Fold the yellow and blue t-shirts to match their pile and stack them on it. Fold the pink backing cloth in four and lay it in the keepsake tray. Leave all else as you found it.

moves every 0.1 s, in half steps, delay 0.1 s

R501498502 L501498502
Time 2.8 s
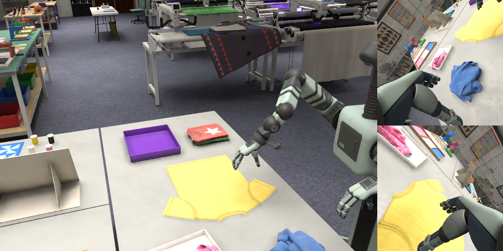C526 R557686536501600500401501487081t513490603i518589604m503589605r489590602e616610591 L622665441500600500599500513080t513510603i518411604m503411605r489410602e668585496

B501497501
B504488504
B508477509
L499496510 B512466513
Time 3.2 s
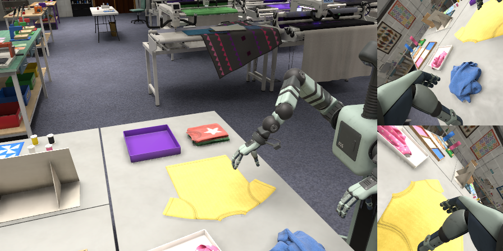C526 R556686536500600500401501486081t513490603i518589604m503589605r489590602e615610592 L622665443500600501599500514080t513510603i518411604m503411605r489410602e668585498

B515456516
B518448519
B520443521
B521441522
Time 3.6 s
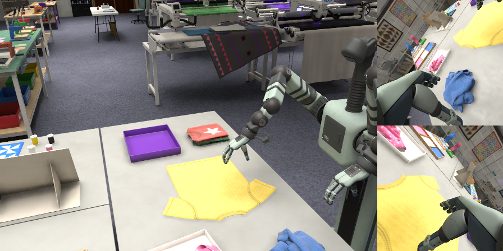C526 R547686550501600500402501481081t513490603i518589604m503589605r489590602e604610606 L618665459500600500598500519080t513510603i518411604m503411605r489410602e661585514

B521441522
B520443521
B519446519
B517452517
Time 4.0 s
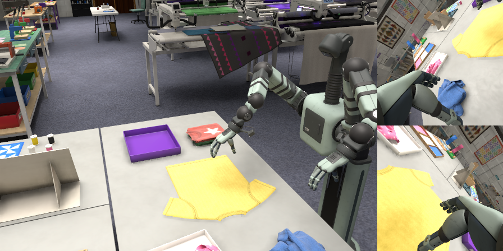C526 R535686564501600500403501475081t513490603i518589604m503589605r489590602e588610624 L611665478500600500597500525080t513510603i518411604m503411605r489410602e651585535

B513461515
B510472511
B506483506
B502493502
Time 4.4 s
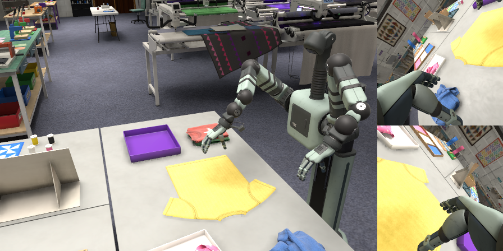C526 R526686572501600499404501471081t513490603i518589604m503589605r489590602e576610635 L606664490500600500596500529080t513510603i518411604m503411605r489410602e644585550

hold
hold
hold
hold
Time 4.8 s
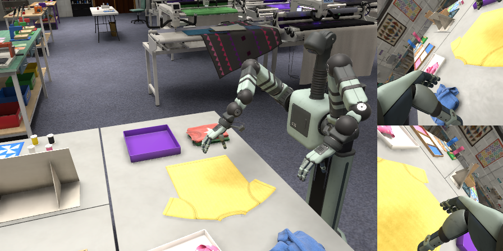C526 R527686572501600500404501471081t513490603i518589604m503589605r489590602e575610636 L607665490500600501596500529080t513510603i518411604m503411605r489410602e643585552

hold
hold
hold
R503498503500498500500 L499500504
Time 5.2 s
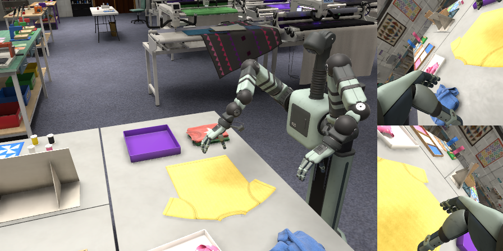C526 R526686572501600500404501471081t513490603i518589604m503589605r489590602e575610636 L606665490500600500596500529080t513510603i518411604m503411605r489410602e643585552

R506500514500488500500t500503501i500499501m500499500r500499500 L474506515500504500500t500497501i500501501m500501500r500501500e463510505
R510504528500476500500t500508502i500496501m500498500r500497500 L448514528500510500500t500492502i500504501m500502500r500503500e434520509
R512506535500470500500t500502501i500498501m500497500 L437518535500512500500t500498501i500502501m500503500e438522510
R515508534498468499500t500506502i500497501m500496500r500497500 L441520534500512500500t500493502i500503501m500504500r500503500
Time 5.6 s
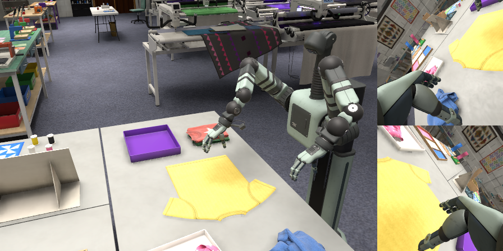C526 R528687576501600500409501459080t513494605i518584606m503588605r490588602e574610642 L599667493500600501597499525079t513506605i518416606m503412605r489412602e636587553

R520508531498468499500t500499500i500502499m500499500r500499500 L448520532499510502500t500501500i500498499m500501500r500501500
R518508529500470500500t500502500r500498500 L454520534499510502500t500498500r500503500
R516508530500470500500t500508501i500498500m500498500r500498500 L460522536499512502500t500493501i500501500m500502500r500502500
R515510532500470500500t500501499i500501499m500496500r500497500 L463522539500512500500t500500499i500499499m500504500r500503500
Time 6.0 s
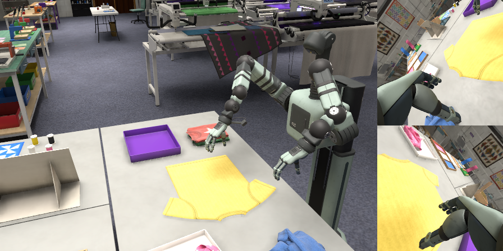C526 R531689582501600500421500439076t513496605i517583606m503586605r490585602e572610654 L587672501500600500599500517075t513504605i517417606m503414605r490415602e628591555

R515514532500470500500i500501499 L467524540500510500500i500499499
R516514530500468500500t500498499i500503498m500497500r500497500 L471526539499510502500t500502499m500503500r500503500
R517514528500468500500m500498500 L479528542499512502500m500502500
R519512527500470500500t500502500i500503498m500497500r500497500 L484528545500514500500t500497500i500497498m500503500r500503500
